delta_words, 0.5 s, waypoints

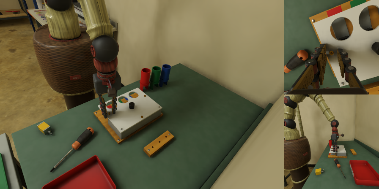R -98 494 465, -1 100 0, 92 0 39, 25. Base. Camera 581, 6 64 76, 100 -9 0

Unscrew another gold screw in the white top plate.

R right 14 up 70 near 1 cw 31 close 10 B500500500
